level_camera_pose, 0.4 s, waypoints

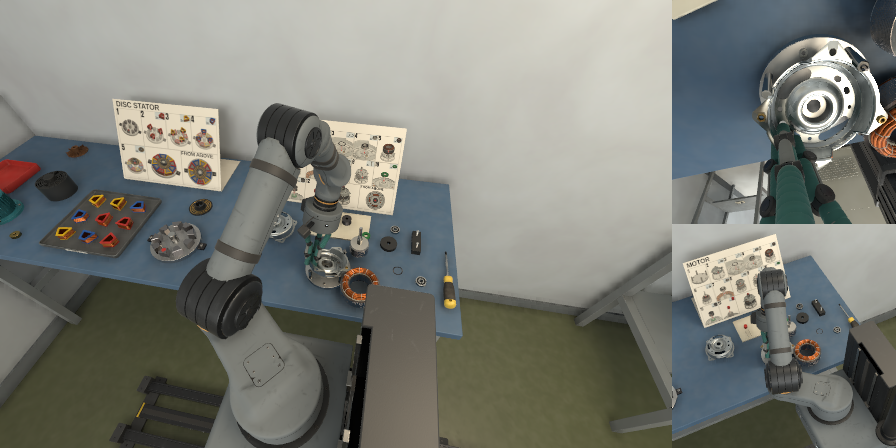R -72 753 501, -21 94 -25, 95 26 19, 10. Base. Camera 816, 0 76 65, 100 0 0
R482688375479594475595526519010 B500500500

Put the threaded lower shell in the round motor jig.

R481685376491599490599510512000
